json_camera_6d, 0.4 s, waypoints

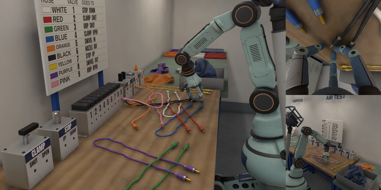R 301 17 1394, 39 83 39, -21 -33 92, 21, tips 0 -34 147, 10 6 146, -9 5 147. Base. Camera 461, -1 -95 -30
{"arm": {"position": [0.301, 0.017, 1.394], "rotation": [-0.896, 0.442, -0.047, -0.210, -0.329, 0.921], "gripper": 0.021, "thumb": [0.000, -0.034, 0.147], "index": [0.010, 0.006, 0.146], "middle": [-0.009, 0.005, 0.147]}, "base": [0.000, 0.000, 0.000]}

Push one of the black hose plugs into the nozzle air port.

{"arm": {"position": [0.279, 0.018, 1.392], "rotation": [-0.896, 0.442, -0.047, -0.210, -0.329, 0.921], "gripper": 0.021, "thumb": [0.000, -0.033, 0.147], "index": [0.011, 0.006, 0.147], "middle": [-0.008, 0.005, 0.147]}, "base": [0.000, 0.000, 0.000]}
